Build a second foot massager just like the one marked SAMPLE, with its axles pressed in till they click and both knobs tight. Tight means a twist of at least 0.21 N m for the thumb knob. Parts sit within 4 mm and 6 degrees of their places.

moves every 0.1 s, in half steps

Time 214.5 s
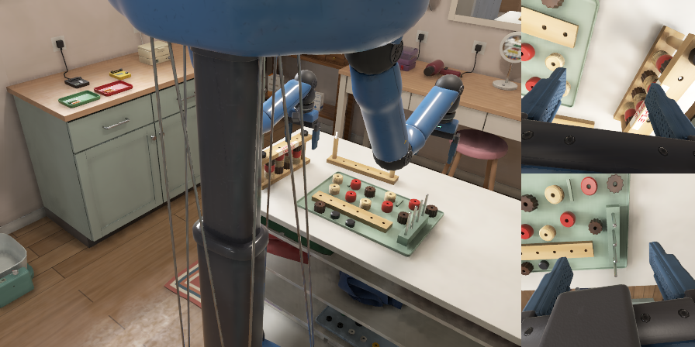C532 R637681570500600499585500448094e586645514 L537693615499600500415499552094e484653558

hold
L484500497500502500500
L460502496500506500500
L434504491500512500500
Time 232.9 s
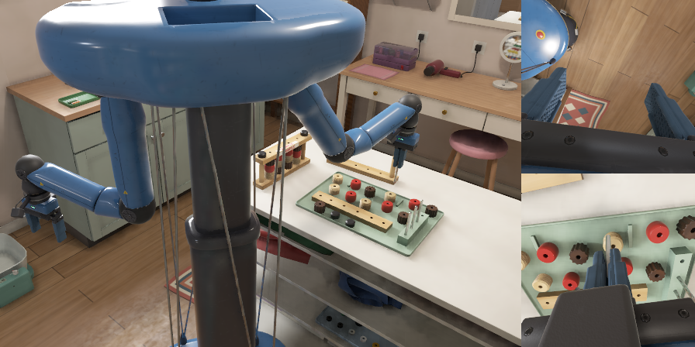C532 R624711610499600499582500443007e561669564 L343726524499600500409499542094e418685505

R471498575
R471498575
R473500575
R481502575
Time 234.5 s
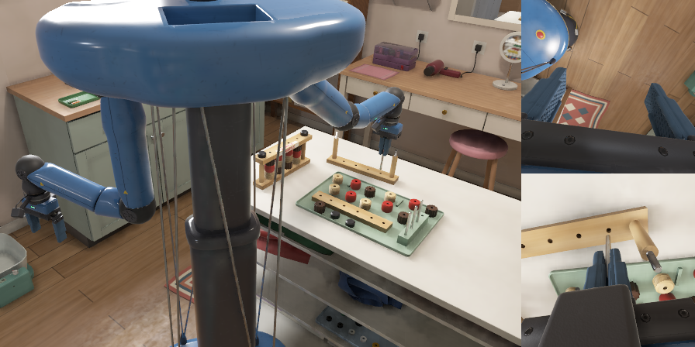C532 R620718643499600499582500443007e566652585 L343726524499600500409499542094e418685505

R504514500
R504516498
R506514500
R504508500
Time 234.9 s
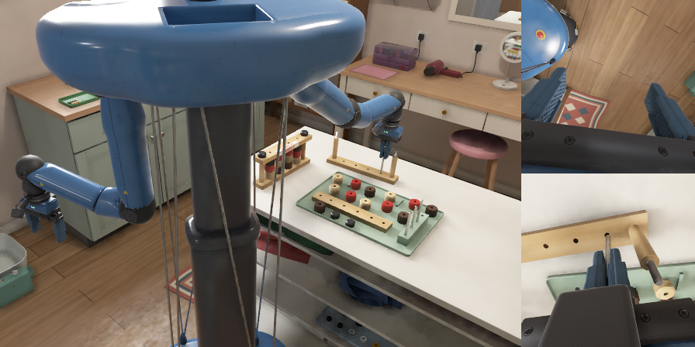C532 R621722643499600499582500443007e567650586 L343726524499600500409499542094e418685505

R502504500
hold
hold
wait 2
R498498502
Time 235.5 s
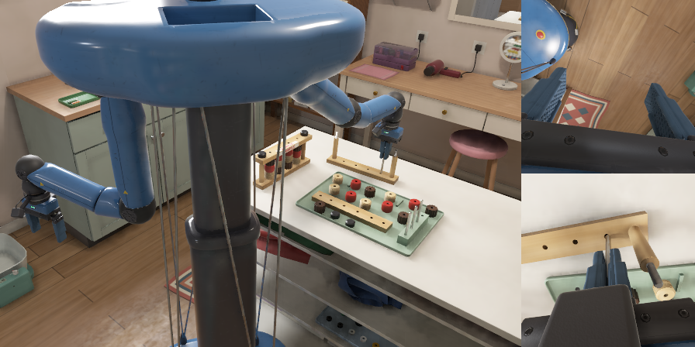C532 R622722643499600499582500443007e568650586 L343726524499600500409499542094e418685505

hold
R500500500
R500502498
R500502498
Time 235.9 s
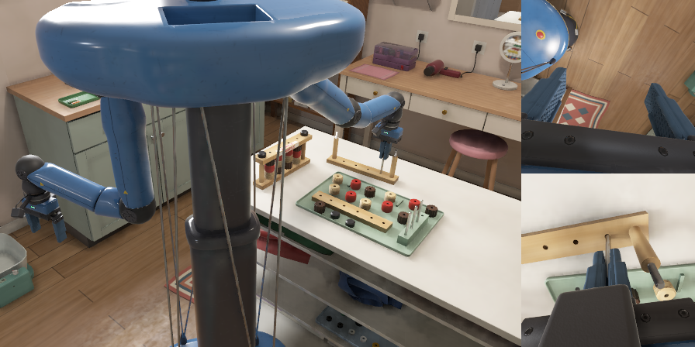C532 R621722643499600499582500443007e567650587 L343726524499600500409499542094e418685505

R500504500
R500506500
R500504500
R500506500
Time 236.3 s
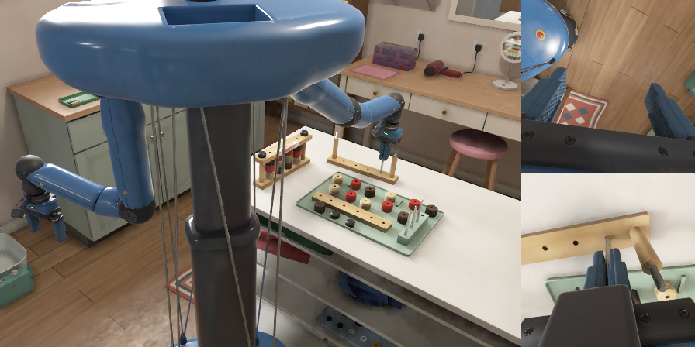C532 R621724643499600499582500443007e568649587 L343726524499600500409499542094e418685505

R502504500
R502502500
hold
hold
R502502500
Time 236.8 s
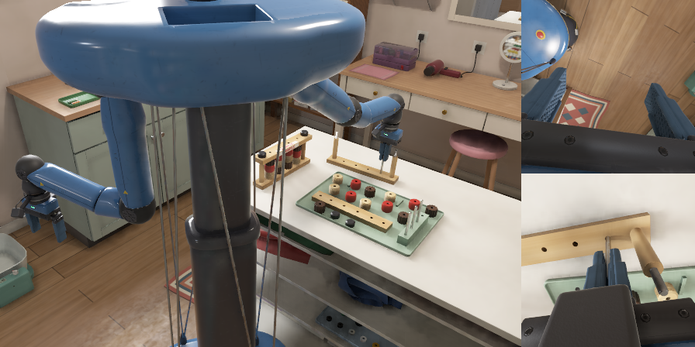C532 R621724643499600499582500443007e568649587 L343726524499600500409499542094e418685505

R502504500
R500506500
R500506500
hold
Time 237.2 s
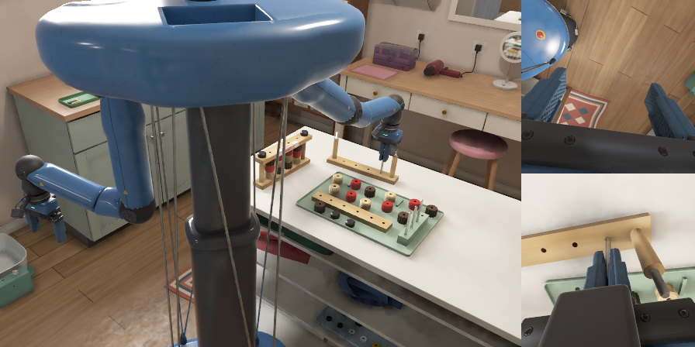C532 R621725643499600499582500443007e568648587 L342726523499600500409499542094e418685505

R500508500
hold
hold
R500508500
R500510500
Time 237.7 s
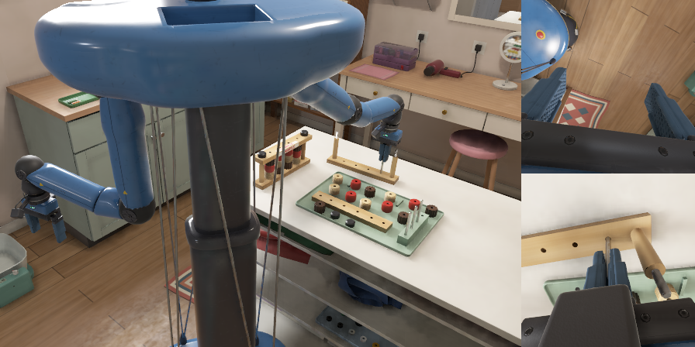C532 R621725643499600499582500443007e568648588 L342726523499600500409499542094e418685505

R500512502
R500514502
hold
R500516502
hold
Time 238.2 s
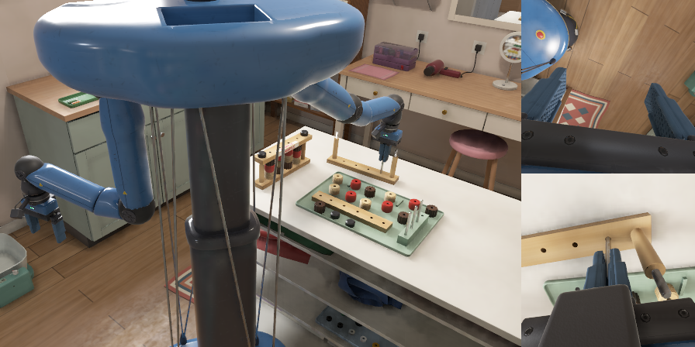C532 R621725643499600499582500443007e569647588 L342726523499600500409499542094e418685505

hold
hold
R500518502
R500520502
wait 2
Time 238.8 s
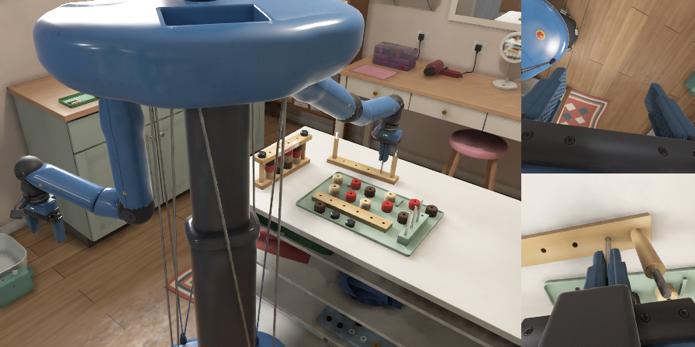C532 R621725643499600499582500443007e569646588 L342726523499600500409499542094e418685505

R500522500
hold
hold
R498518500
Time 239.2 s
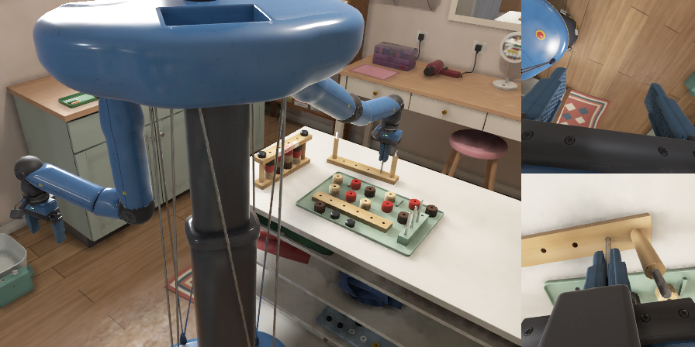C532 R621725643500600499582500443007e569646588 L342726523499600500409499542094e418685505

R498514500
R498512500
R496508500
R496504500
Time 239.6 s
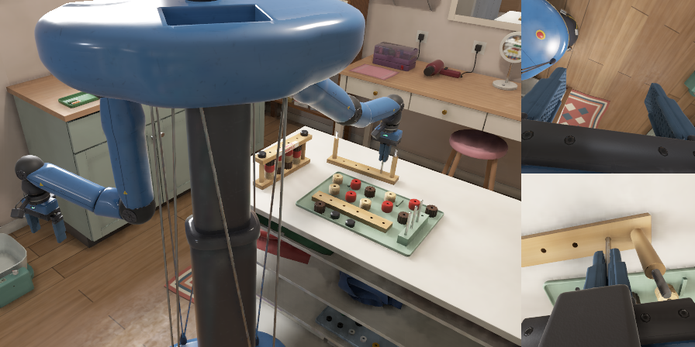C532 R621725643500600499582500443007e568648587 L342726523499600500409499542094e418685505

R498502500
R500498500
R500494498
hold
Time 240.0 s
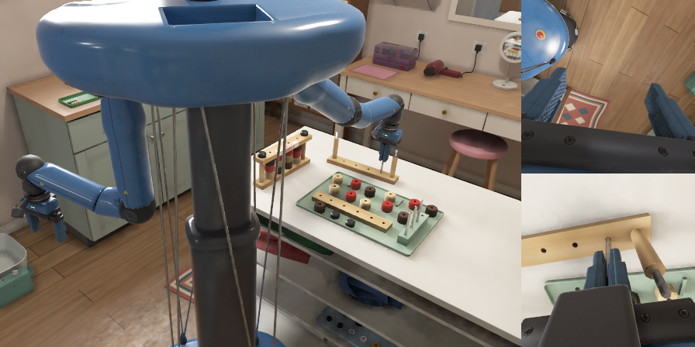C532 R621725643499600499582500443007e568649587 L343726524499600500409499542094e418685505

R500494500
hold
hold
R500502502
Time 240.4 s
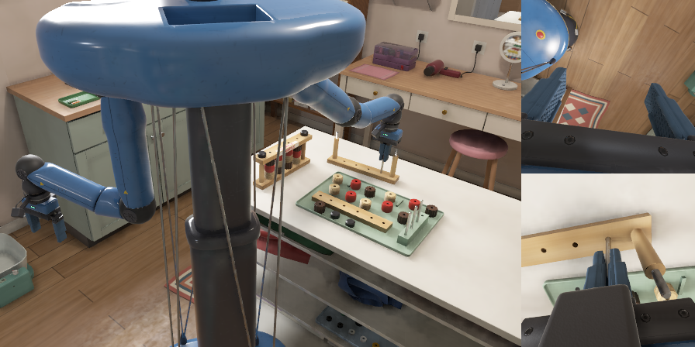C532 R621725643500600499582499443007e568649587 L343726524499600500409499542094e418685505

R500506502
hold
hold
hold
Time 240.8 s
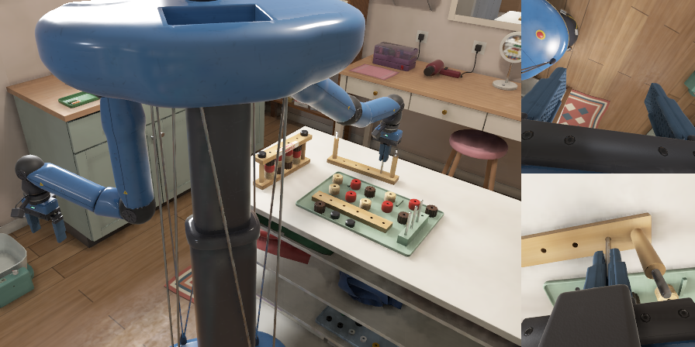C532 R621725643499600499582500443007e568648587 L343726524499600500409499542094e418685505

hold
R498502500500500500515
hold
hold
hold
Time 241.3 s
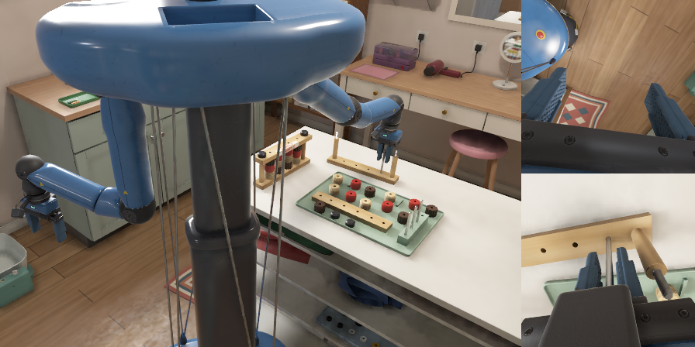C532 R621725643499600499582500443022e568648587 L343726524499600500409499542094e418685505

hold
hold
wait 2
R495484486
R485468471
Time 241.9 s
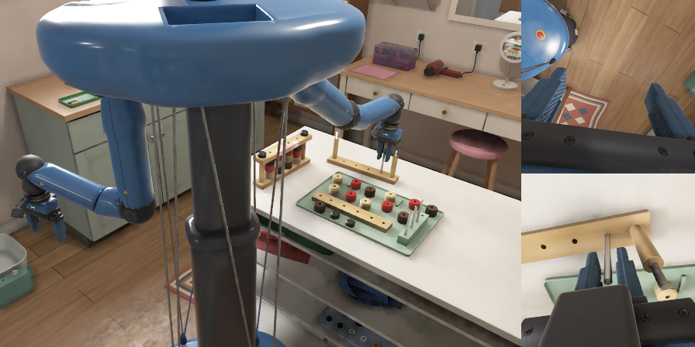C532 R620723641500600499582500443022e567651586 L343726524499600500409499542094e418685505

R476456457
R474450445
R487466429
R504484420
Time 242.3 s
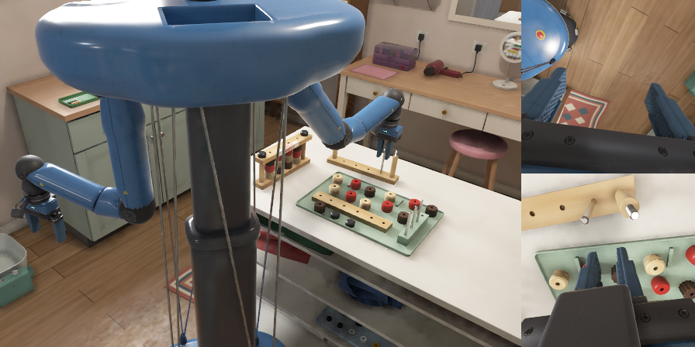C532 R617714628500600500582500443022e560664575 L342726524499600500409499542094e418685505

R516490415
R520492415
R518494415
R516496415
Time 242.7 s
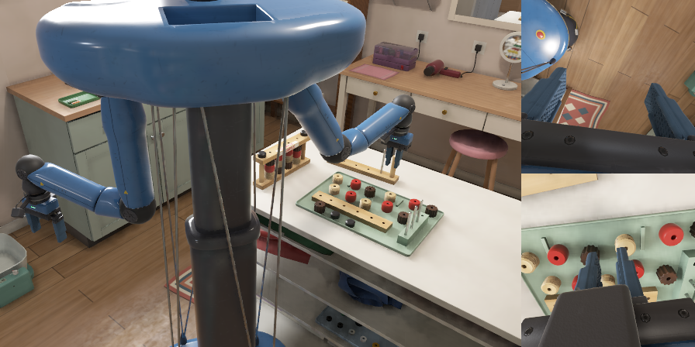C532 R621713609499600500582500443022e558670565 L343726524499600500409499542094e418685505

R518496415
R520496417
R520496417
R518496415
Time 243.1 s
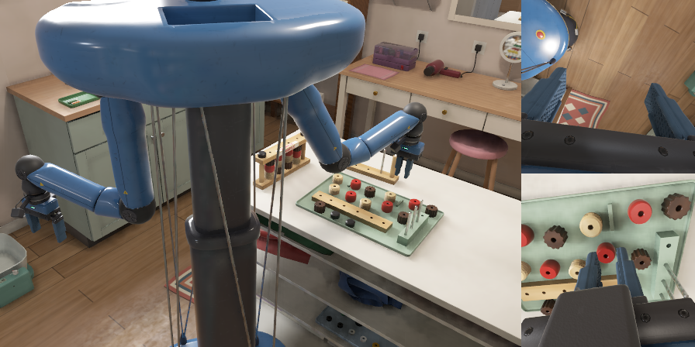C532 R625712591499600500582500443022e557673556 L343726524499600500409499542094e418685505

R516496415
R514496415
R514494417
R516496417
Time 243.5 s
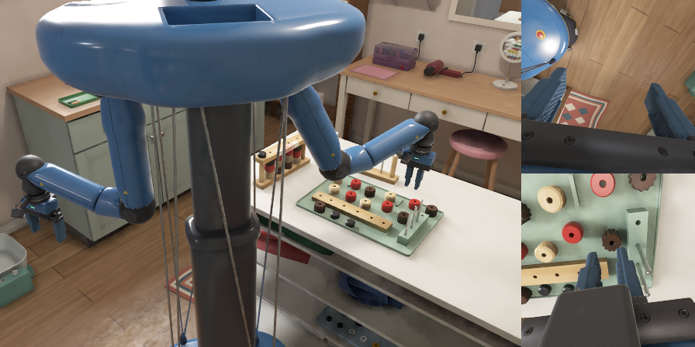C532 R628711572499600500582500443022e556675548 L343726524499600500409499542094e418685505

R516504419
R513518427
R510544454
R505564484
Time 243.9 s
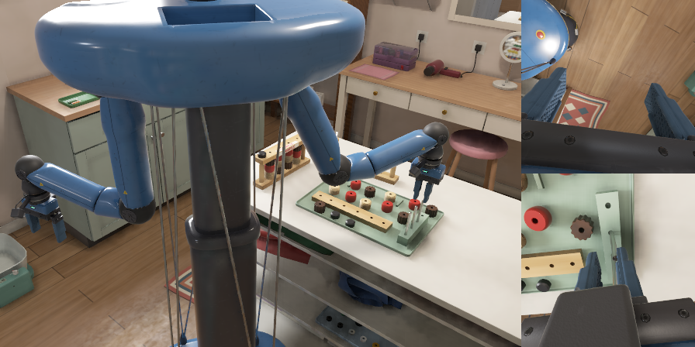C532 R631714559501600500582499443021e556676543 L342726523499600500409499542094e418685505

R494574496
R492590498
R514512505500500502500
R518510507500500504500
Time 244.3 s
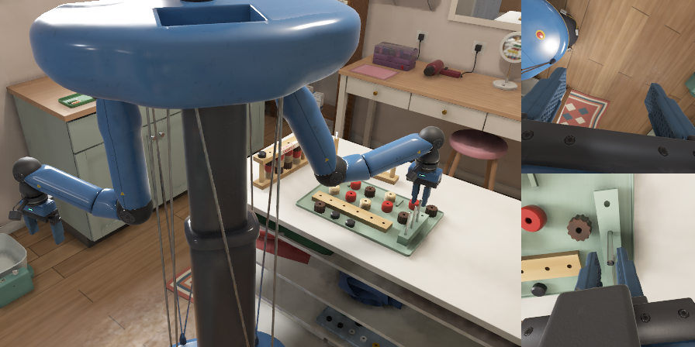C532 R633715559505600499582496443022e554677542 L342726523499600500409500542094e418685505

hold
hold
hold
hold
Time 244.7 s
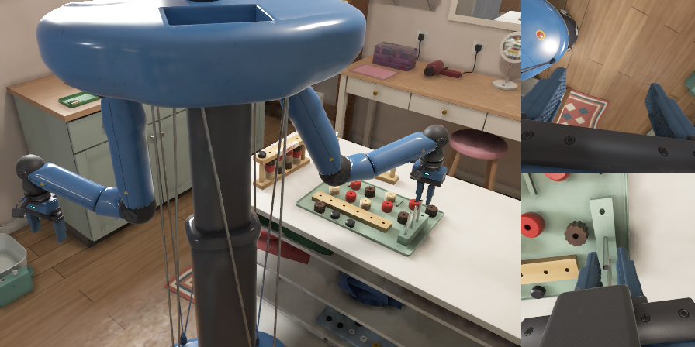C532 R633716559504600499582497443022e556676543 L342726523499600500409499542094e418685505

hold
hold
hold
hold
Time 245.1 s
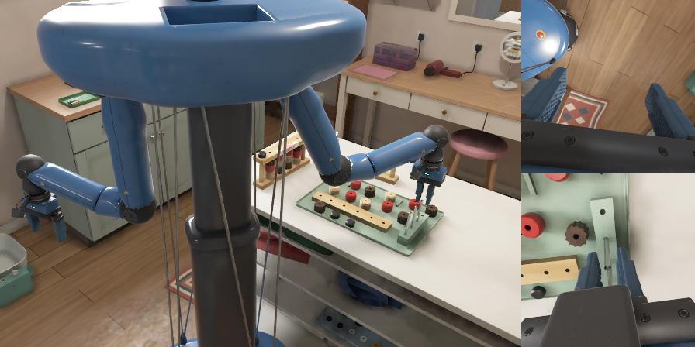C532 R634716559503600499582497443022e556676543 L343725524499600500409499542094e418685505

hold
hold
hold
hold
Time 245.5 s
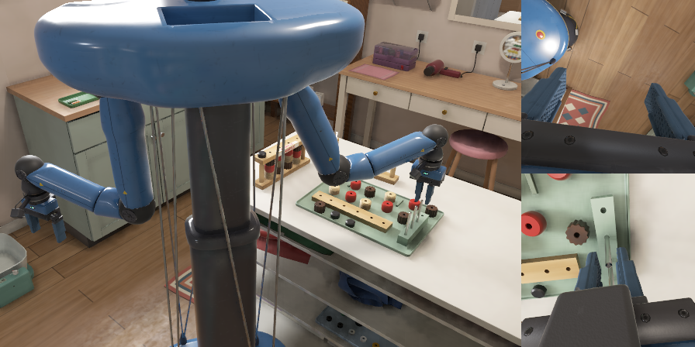C532 R633716559503600499582497443022e556676543 L342726523499600500409499542094e418685505

R502504500500500500508
R500508498
R498510498500500502500
R496514498
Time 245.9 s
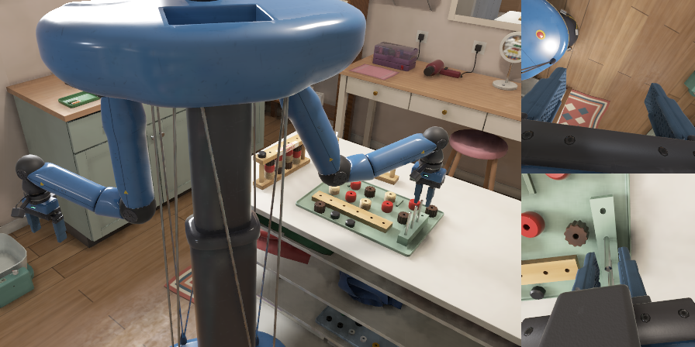C532 R633718559503600499582498443030e556677543 L343726524499600500409499542094e418685505

R496518498500500502500
R498522498
R498524500500500502500
R498524500500500502500
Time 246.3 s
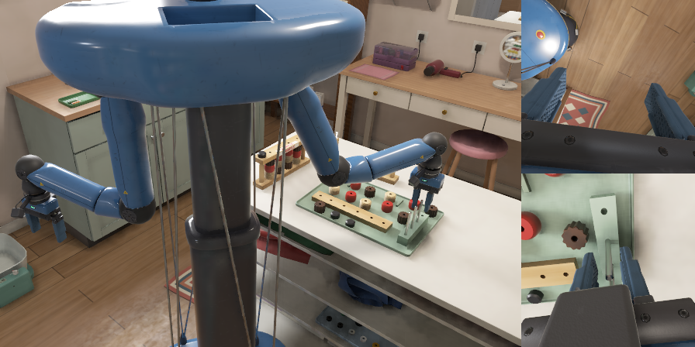C532 R632723559501600499582499443030e555677542 L343726524499600500409499542094e418685505

R498520500500500502500
R498514498500502502500
R500508498
R502506500
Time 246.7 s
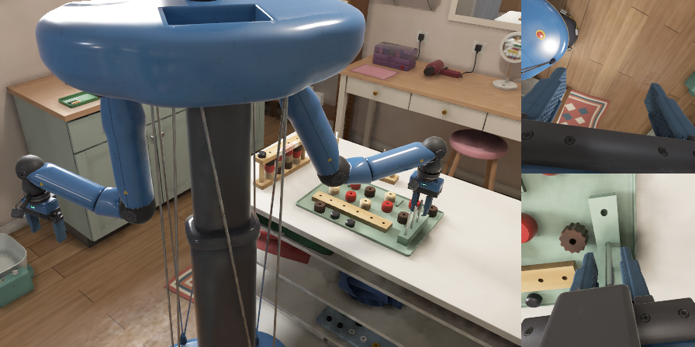C532 R632726558500600499582500442030e555677542 L343726524499600500409499542094e418685505

hold
L500500500
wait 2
R498500500500500502470
hold
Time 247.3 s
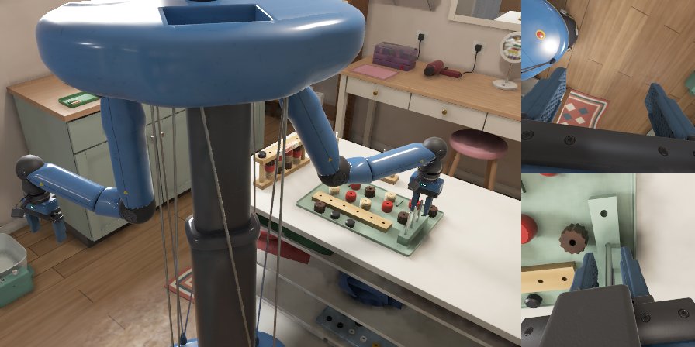C532 R632726558499600499582500442030e555677542 L343726524499600500409499542094e418685505

hold
hold
hold
hold
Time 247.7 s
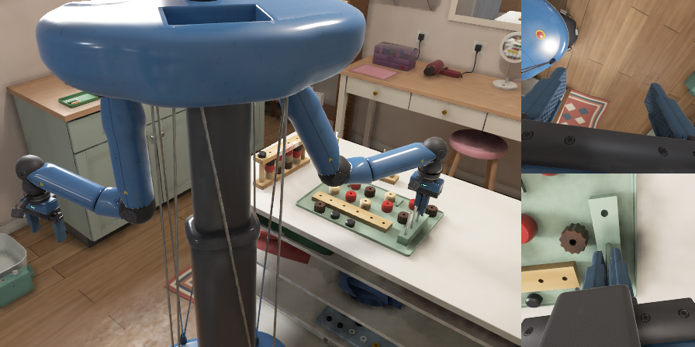C532 R632726558499600499582500442007e555677542 L343726524499600500409499542094e418685505

hold
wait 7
R500494500
R500486500
R502472500
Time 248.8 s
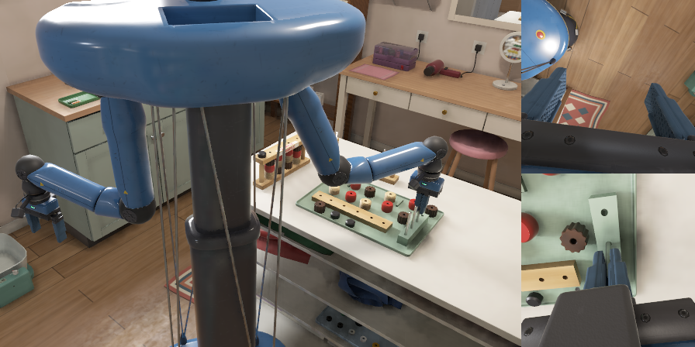C532 R632725558499600499582500442007e555677542 L343726524499600500409499542094e418685505

R502460500
R500456498
R500458500
R500464502
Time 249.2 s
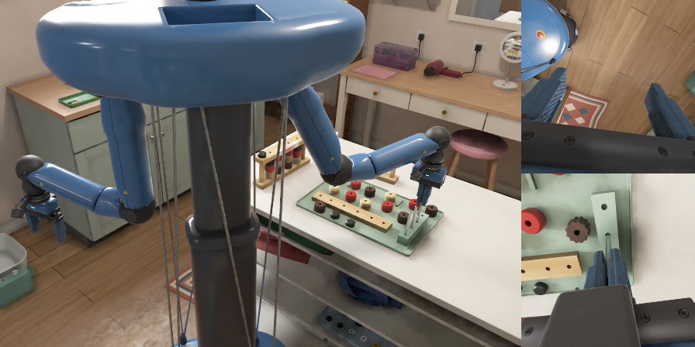C532 R632716558499600499582500442007e557676543 L343726524499600500409499542094e418685505

R498474508
R497486518
R495494526
R490496538
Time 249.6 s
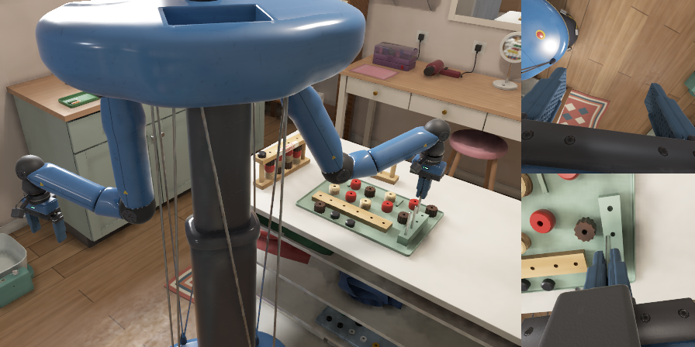C532 R632712562499600499582500442007e558675544 L343726524499600500409499542094e418685505

R488498548
R485502557
R483504565
R477504573
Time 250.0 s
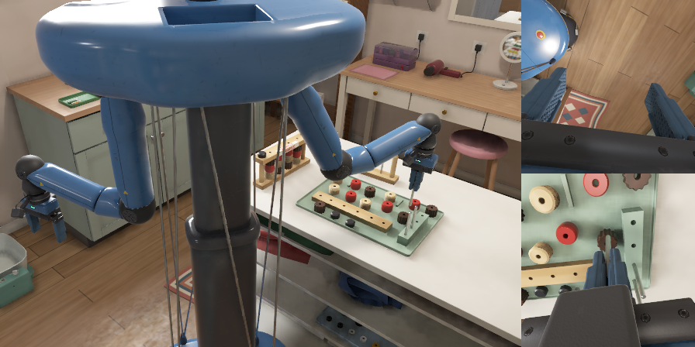C532 R629712574499600499582500442007e557675549 L343726524499600500409499542094e418685505

R473502577
R474498583
R478494587
R478496589
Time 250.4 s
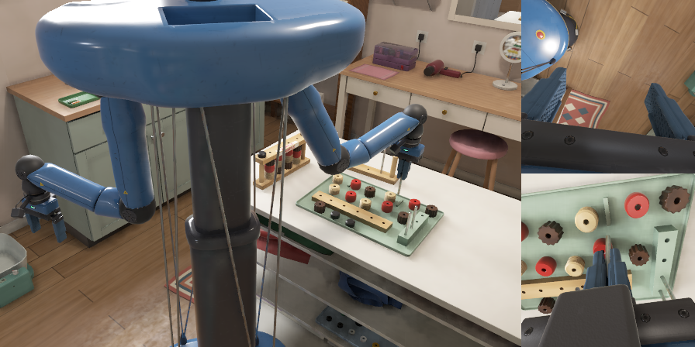C532 R623712593499600499582500442007e556674556 L343726524499600500409499542094e418685505

R474500591
R474500589
R474500585
R474500585
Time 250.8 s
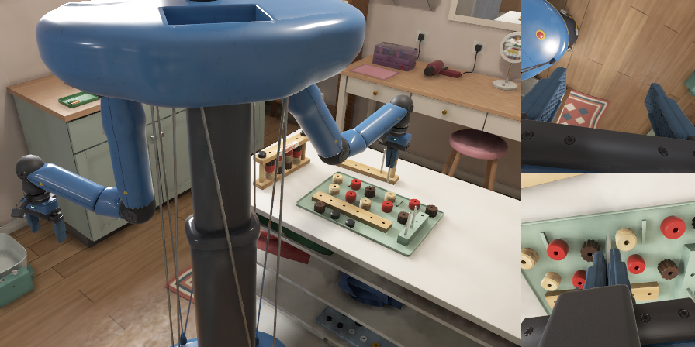C532 R618712613499600499582500442007e557670565 L343726524499600500409499542094e418685505

R474500585
R480502585
R486506583
R488510580
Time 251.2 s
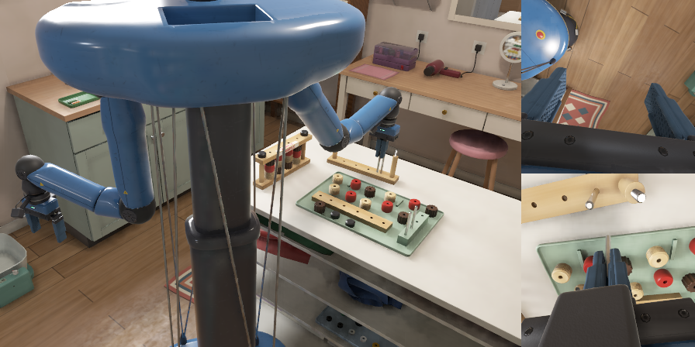C532 R613714632499600498582500442007e558664576 L343726524499600500409499542094e418685505

R491514574
R495516564
R498518554
R500516540
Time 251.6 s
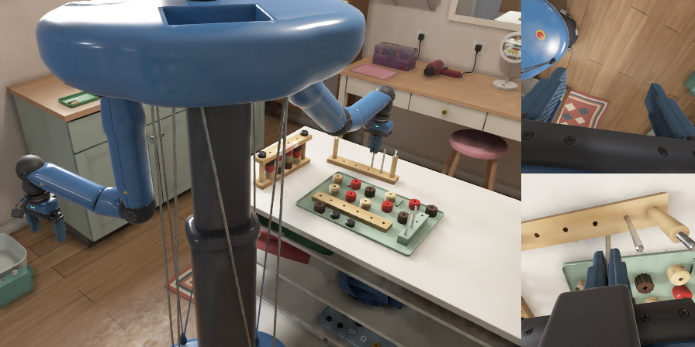C532 R612717646499600499582500442007e561655586 L343726524499600500409499542094e418685505

R503512528
R501508518
R500504510
hold
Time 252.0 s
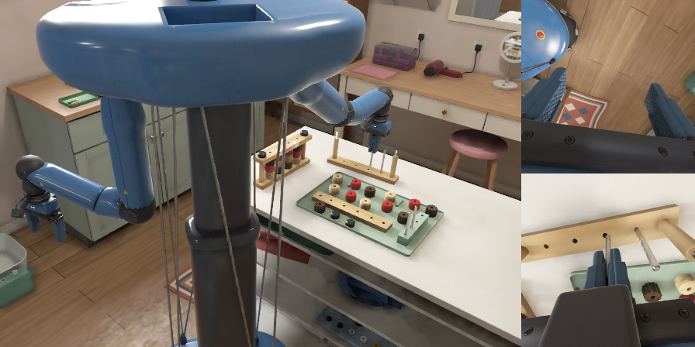C532 R612720651499600499581500442007e563651590 L343726524499600500409499542094e418685505

hold
hold
hold
R500500500
R500502502
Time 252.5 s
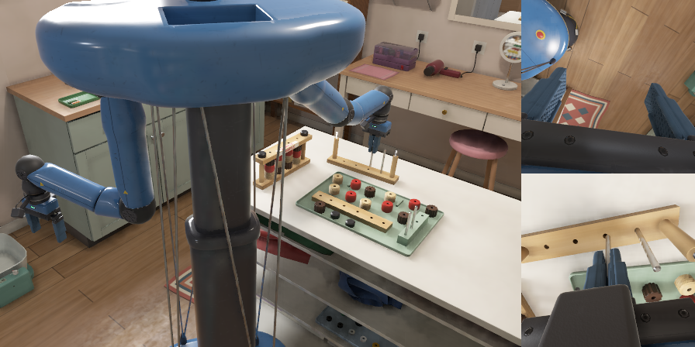C532 R612720651499600499582500442007e563651590 L343726524499600500409499542094e418685505

R500502502
R498504500
R494506500
R494506500
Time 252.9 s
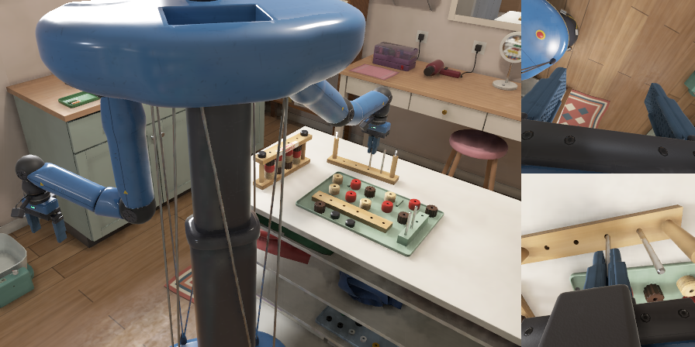C532 R611721651499600499582500442007e562650590 L343726524499600500409499542094e418685505

R496504500
R496502500
hold
R500500500
R500500500
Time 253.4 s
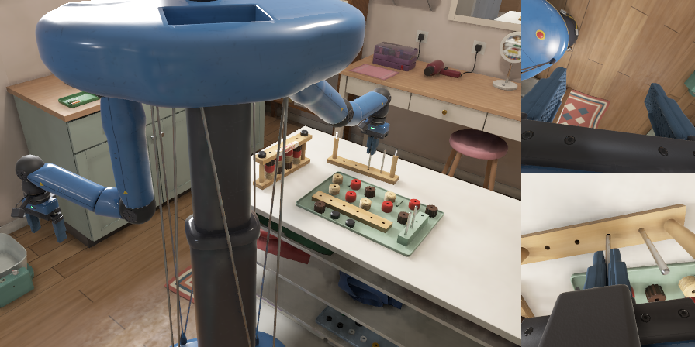C532 R611722651499600499582500442007e562651590 L343726524499600500409499542094e418685505

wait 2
R500500500
R498502500
R500504500
R500506500
R502504500
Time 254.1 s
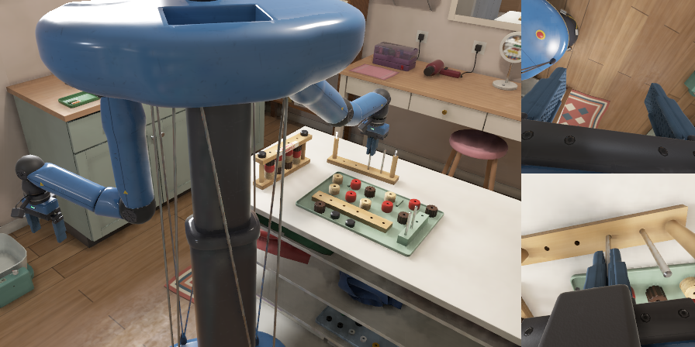C532 R610723651499600499582500442007e562651590 L343726524499600500409499542094e418685505

R502504500
R502508500
R500512500
R500514500
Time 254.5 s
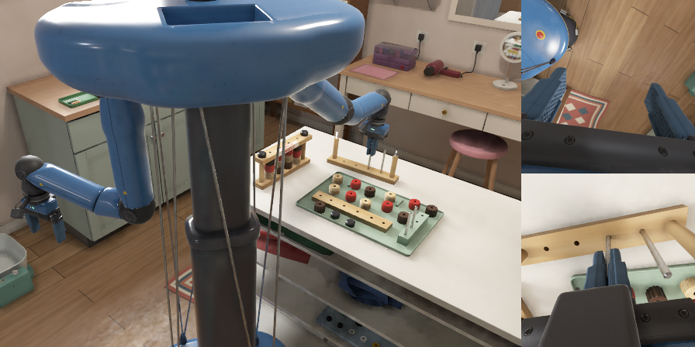C532 R610723651499600499582500442007e563649591 L342726523499600500409499542094e418685505

R500518500
R500522500
R500518502
R500512502
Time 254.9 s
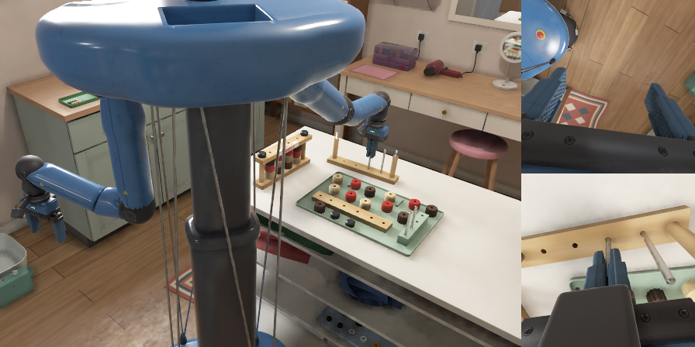C532 R611725651499600499582500442007e563649591 L343726524499600500409499542094e418685505

R500516500
R498518500
R498518500500500500500
hold
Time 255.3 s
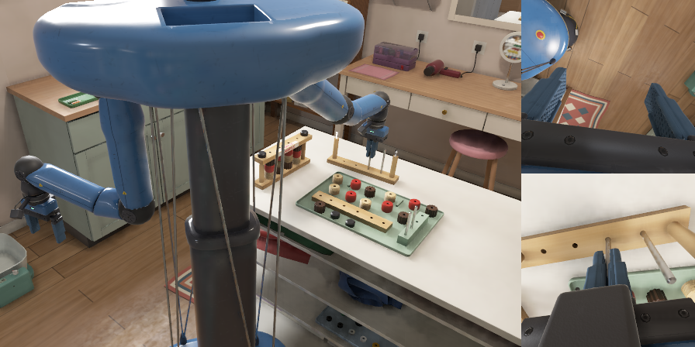C532 R610725651500600499582500442007e563649591 L342726523499600500409499542094e418685505

R498520500
hold
hold
R500518500
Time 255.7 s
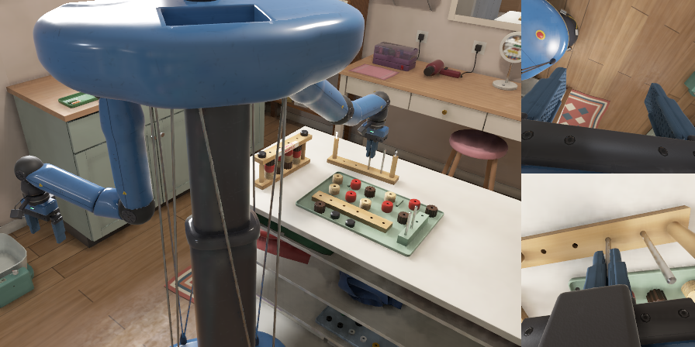C532 R610725651500600499582500442007e563649591 L342726523499600500409499542094e418685505

R500516500
R500512500
R500508502
R500504502
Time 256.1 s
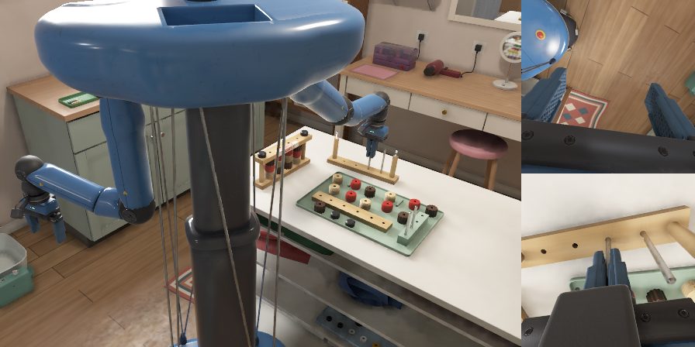C532 R610725651499600499582500442007e562650591 L342726523499600500409499542094e418685505

R500500502
R500498504
R500496504
hold
